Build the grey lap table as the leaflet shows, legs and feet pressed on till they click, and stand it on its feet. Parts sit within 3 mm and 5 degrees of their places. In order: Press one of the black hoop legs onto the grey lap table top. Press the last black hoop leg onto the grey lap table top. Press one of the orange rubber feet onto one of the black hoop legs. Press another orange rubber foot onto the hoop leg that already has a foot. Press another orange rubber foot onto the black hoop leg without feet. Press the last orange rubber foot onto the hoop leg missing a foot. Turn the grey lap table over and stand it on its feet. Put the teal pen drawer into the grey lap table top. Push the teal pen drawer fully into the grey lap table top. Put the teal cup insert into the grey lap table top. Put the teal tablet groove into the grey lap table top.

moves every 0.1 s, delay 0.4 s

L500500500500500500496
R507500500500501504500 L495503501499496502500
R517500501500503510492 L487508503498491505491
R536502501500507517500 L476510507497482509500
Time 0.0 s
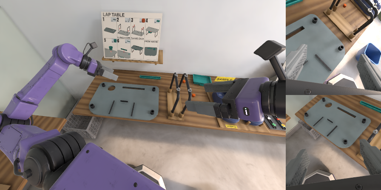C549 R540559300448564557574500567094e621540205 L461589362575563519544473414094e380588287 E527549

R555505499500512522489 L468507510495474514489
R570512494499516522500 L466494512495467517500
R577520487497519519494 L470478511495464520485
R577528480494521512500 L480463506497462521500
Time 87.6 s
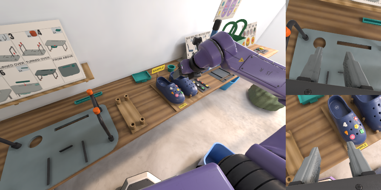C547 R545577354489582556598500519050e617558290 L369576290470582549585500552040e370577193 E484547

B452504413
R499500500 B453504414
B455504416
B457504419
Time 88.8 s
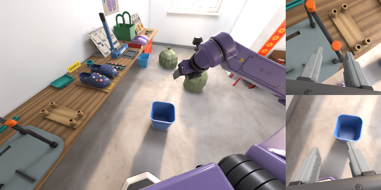C547 R545576354489582556598500519050e618558289 L369576291470582549585500552040e370577194 E484547

R498500500 B486501475
L499501500 B490501483
R498501502 L499500500 B494501489
B498501495
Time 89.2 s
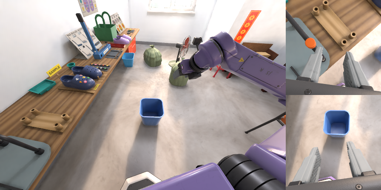C547 R545576354489582556598500519050e620558285 L369576290470582549585500552040e370577195 E484547

B500501503
B501501512
B501501523
R499499499500499500500 L500500499 B500501532
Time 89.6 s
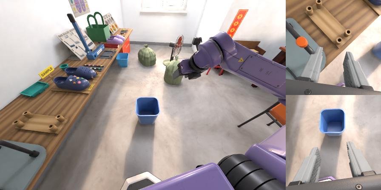C547 R544576354489582556598500519050e620558285 L369576290470582549585500552040e370578195 E484547

L499500499 B500501542
B500501550
R499500500 L499500499 B500501559
B499501565
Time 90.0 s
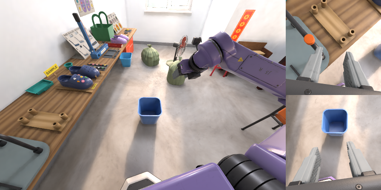C547 R544577354489582556598500519050e620557284 L369576290470582549585500552040e370578194 E484547

R499500500 L500500499 B499501572
L500500498 B500501577
R499499500 B500501582
B499501585
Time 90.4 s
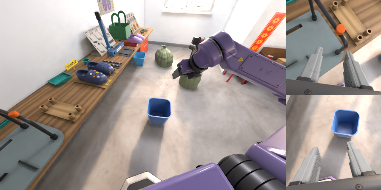C547 R544577354488582556598500520050e620557284 L369576290470582549585500552040e370578194 E484547

R499500501 B499501588
L500499499 B499501590
B499501591
B499502590
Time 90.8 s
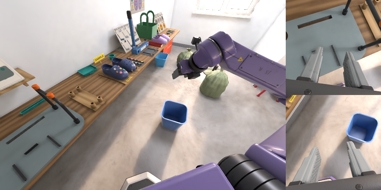C547 R544576355488582556598500520050e620557285 L369576289470582549585500552040e370578194 E484547

B499502590
B499502587
B498502583
B498502579
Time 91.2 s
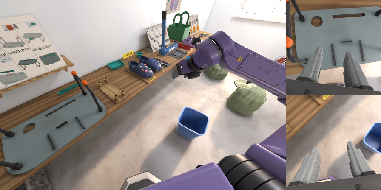C547 R544576355488582556598500520050e622557281 L368576289470582549585500552040e370578198 E484547

B498502574
R501500499 B498502569
B498502562
B498502554
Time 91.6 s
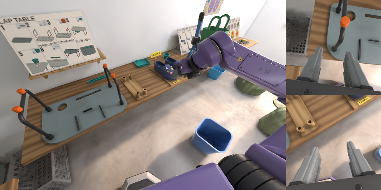C547 R544576355488582556598500520050e622557282 L368576289470582549585500552040e370578198 E484547

L501500500 B499502546
R501500500 L501500501 B499502537
R501500500 B499502528
B499502519
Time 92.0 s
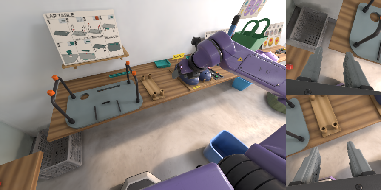C547 R544577354488582556598500520050e620557285 L368576289470582549585500552040e370578194 E484547

L501500501 B499502510
R502500499 L501500501
hold
hold
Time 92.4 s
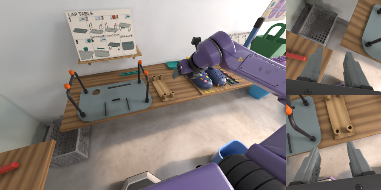C547 R544577354488582556598500520050e620557285 L369576290470582549585500552040e370578194 E484547

hold
hold
R499500500500499499500 L510505514501502501500 B500500500
R499500500501498499500 L521510529503503502500
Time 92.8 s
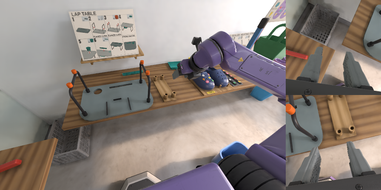C547 R544577354488582556598500520050e620558284 L369576290470582549585500552040e370578195 E484547

R498500500501495497500 L535516547505506503500
R497500501501493496500 L544520557507507503504
R496500501502491495500 L551522562508508504500
R494500501502490494500 L555524563509509504500
R492500500503488493500 L558525563510509504500
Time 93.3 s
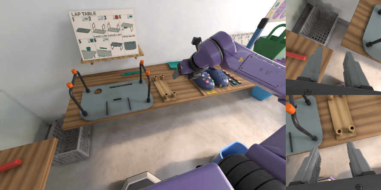C547 R544576354488582556598500521050e620558285 L371577293470581550586500551040e370577196 E484547

R490500500503486491500 L560525562512510504500
R488500501504484490500 L562526560513510504500
R486500501505483490500 L564526557514510504500e508487561
R483500501506481489500 L566526555515510504500e512494565
